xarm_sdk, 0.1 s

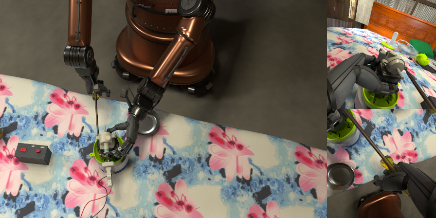R 594 -66 134, -27 67 -69, 25 -64 -72, 0, tips 26 44 97, 17 33 55, 5 33 55, -8 28 50. L 774 -5 138, 56 -75 -34, -80 -59 -1, 56, tips 14 -4 105, 18 -73 105, 3 -72 106, -11 -76 102. Camera 1172 264 1273, -44 -11 -89, -25 97 1
right.set_servo_cartesian([594.3, -66.5, 134.3, -133.7, 0.2, 21.5])
right.set_gripper_position(0)
right.move_thumb(25.6, 43.9, 97.2)
right.move_index(16.9, 33.1, 54.6)
right.move_middle(4.8, 33.0, 54.6)
right.move_ring(-8.0, 28.2, 49.9)
left.set_servo_cartesian([774.2, -4.5, 138.4, -178.9, -69.9, -54.6])
left.set_gripper_position(588)
left.move_thumb(13.8, -4.2, 104.7)
left.move_index(17.6, -72.5, 105.4)
left.move_middle(3.3, -72.5, 105.6)
left.move_ring(-10.9, -76.2, 102.1)

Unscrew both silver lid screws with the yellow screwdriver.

right.set_servo_cartesian([596.9, -72.1, 129.6, -141.8, 0.8, 22.0])
right.move_thumb(25.8, 45.2, 96.7)
right.move_index(17.3, 35.6, 48.6)
right.move_middle(4.9, 35.5, 48.7)
right.move_ring(-8.2, 32.3, 47.9)
left.set_servo_cartesian([772.6, -5.8, 137.7, -179.4, -69.9, -54.5])
left.set_gripper_position(431)
left.move_thumb(12.8, -36.0, 98.8)
left.move_index(17.3, -51.8, 102.6)
left.move_middle(3.6, -60.9, 103.7)
left.move_ring(-10.4, -71.5, 102.6)
